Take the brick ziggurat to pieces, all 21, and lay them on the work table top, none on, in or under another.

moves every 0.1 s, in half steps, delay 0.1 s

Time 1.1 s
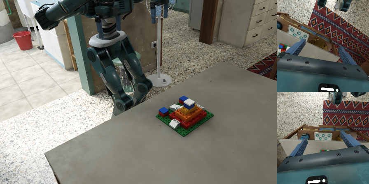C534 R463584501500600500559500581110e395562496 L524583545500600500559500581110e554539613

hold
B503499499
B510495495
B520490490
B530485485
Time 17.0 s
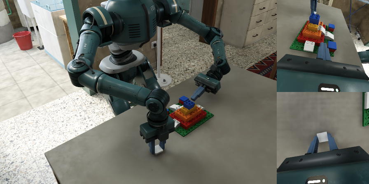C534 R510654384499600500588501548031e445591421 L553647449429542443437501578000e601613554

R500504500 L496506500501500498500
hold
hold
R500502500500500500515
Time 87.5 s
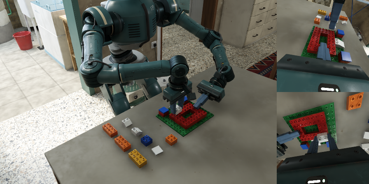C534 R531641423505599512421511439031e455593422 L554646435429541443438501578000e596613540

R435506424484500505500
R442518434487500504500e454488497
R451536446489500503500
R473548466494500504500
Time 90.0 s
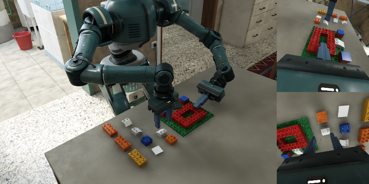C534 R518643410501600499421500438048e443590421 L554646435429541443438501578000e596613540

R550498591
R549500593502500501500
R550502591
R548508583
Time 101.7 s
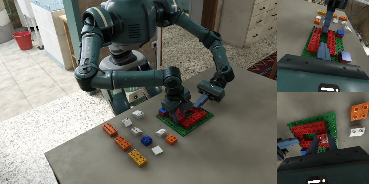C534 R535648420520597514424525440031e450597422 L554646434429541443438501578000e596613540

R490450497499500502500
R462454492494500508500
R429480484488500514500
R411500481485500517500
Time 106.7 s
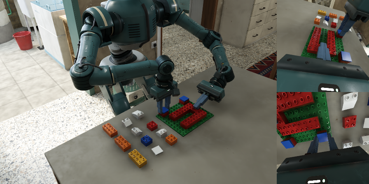C534 R520648434502600500421502438031e446596422 L554646434429541443438501578000e596613540

R500498500505500489500
R501498498505500487500
R501496498505500487500
R501494498505500487500
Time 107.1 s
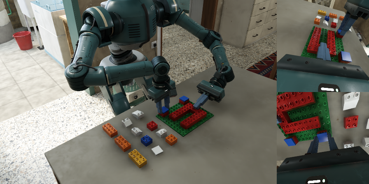C534 R520648434510599504422511438031e441596422 L554646434429541443438501578000e596613540

R499492497505500487500
R499490497503500490500
R499492497502500496500
R500494500503500499500
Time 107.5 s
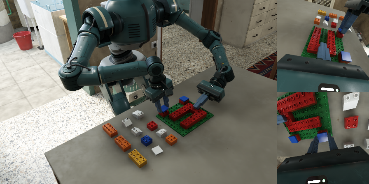C534 R520646434519598507423519439031e435596423 L554646434429541443438501578000e596613540

R498496499
R498498499
R501500498
hold
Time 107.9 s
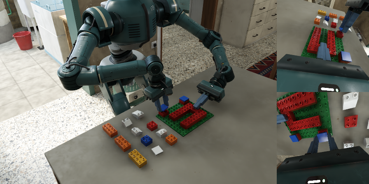C534 R519645434519598508423520439031e435595423 L554646434429541443438501578000e596613540

hold
R485502517496500507500
R468502535494500515500
R461506545493500519500e505492498
R460512547493500519500
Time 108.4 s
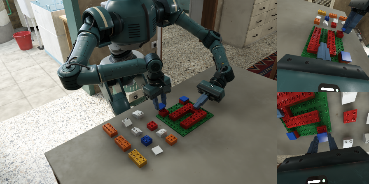C534 R516645438514599505422514439031e435595422 L554646434429541443438501578000e596613540

R461520541494500517500
R466528532495500513500
R479532514498500508500
R492534503
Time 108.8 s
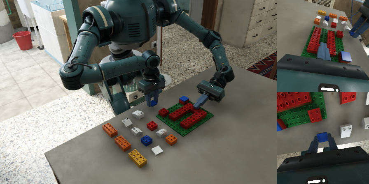C534 R508649447502600500421502438031e436596423 L554646434429541443438501578000e596613540

R499530497
R501522498
hold
hold
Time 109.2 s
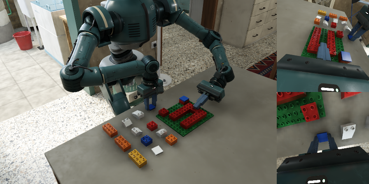C534 R506655447501600500421500438031e435598423 L554646434429541443438501578000e596613540

hold
R501502498500500500514
R501502498500500500513
hold
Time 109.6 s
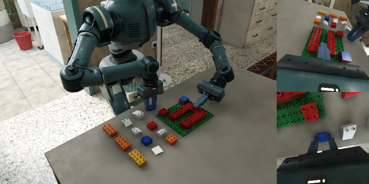C534 R506655447501600500421500438036e435598423 L554646434429541443438501578000e596613540

hold
hold
hold
R508474493
R517450484
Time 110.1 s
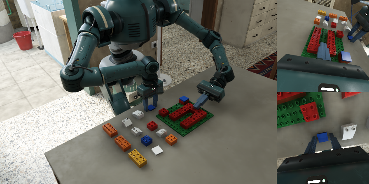C534 R506655447501600500421500438044e435598423 L554646434429541443438501578000e596613540

R541452465
R559470447
R557490446
R540506457
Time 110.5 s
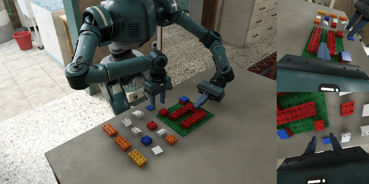C534 R516645439501600500421500438044e441595422 L554646434429541443438501578000e596613540

R520520474
R508526488
R502528496
R502526496
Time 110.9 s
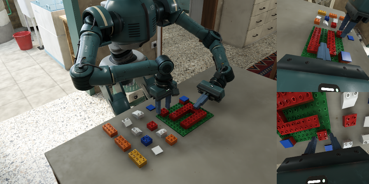C534 R519649435501600500421500438044e445596422 L554646434429541443438501578000e596613540

R502518496
hold
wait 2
R502500496500500500493
R505500496500500500460
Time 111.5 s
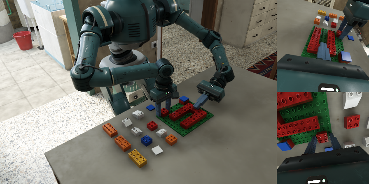C534 R519652435501600500421500438044e445597422 L554646434429541443438501578000e596613540

R505500496500500500460
R502500496500500500466
hold
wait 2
R502500496502502496500
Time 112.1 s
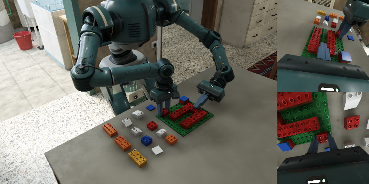C534 R520652434501600500421500438031e446597422 L554646434429541443438501578000e596613540

R502498496504502493500
R499498497503500490500
R499496497502500487500
R500496496501500485500
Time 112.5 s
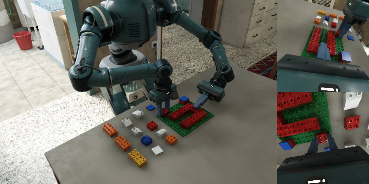C534 R520652434505600501421505438031e443597422 L554646434429541443438501578000e596613540

R502494496499500484500
R501492498498500486500
R501492498497500487500
R501492498498500490500
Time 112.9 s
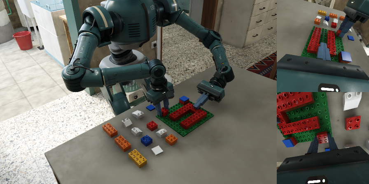C534 R520651434516599501422513438031e437597423 L554646434429541442437501578000e596613540

R498494499501500494500
R501494498502500496500
R501494498
R501496498
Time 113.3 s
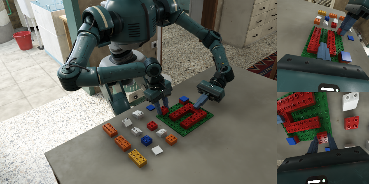C534 R520649434522598501423518438031e434597423 L554646434429541442437501578000e596613540

hold
hold
R502498526497500505500e519494494
R505494556496502512500
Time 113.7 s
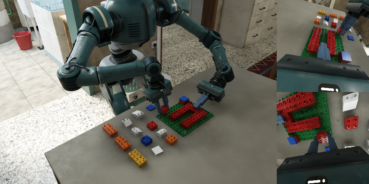C534 R519648434522598501423518438031e434597423 L554646434429541442437501578000e596613540

R505496570494502515500
R505500570496500516500
R507504573495500518500
R509508570494500515500
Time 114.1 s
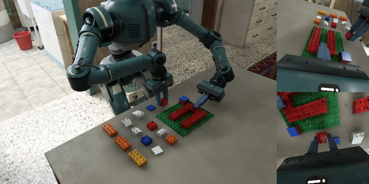C534 R520647448512599497422508439031e444597422 L554646434429541442437501578000e596613540

R507520548497500510500
R502532521500500504500
R500530504
R500522500
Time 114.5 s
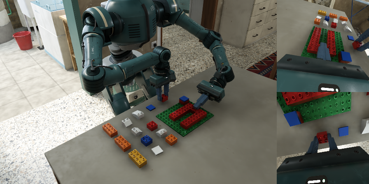C534 R521650458505600494421500439031e454600424 L554646434429541442438501578000e596613540

R501512498
R501506498
hold
hold
R501504498500500500515
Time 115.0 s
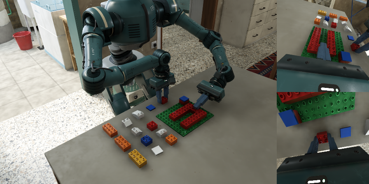C534 R521653458505600495421500439031e454601424 L554646434429541442438501578000e596613540

R501504498500500500514
hold
hold
R501500498
